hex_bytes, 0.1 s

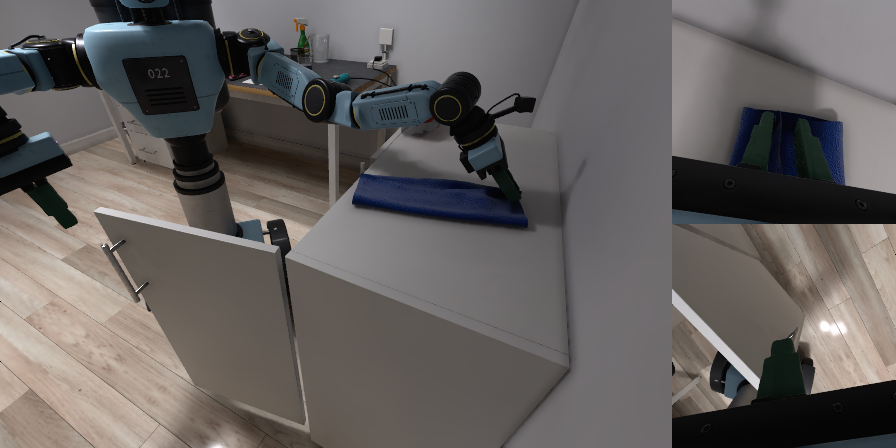R -433 300 404, 20 98 0, -72 15 -68, 0. L 333 319 512, 62 75 -23, -33 -1 -94, 22. Camera 1155, 0 61 79, 100 1 0

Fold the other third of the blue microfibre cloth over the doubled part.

8017FE8008008007FFFFF8047F68048008007FF9E2
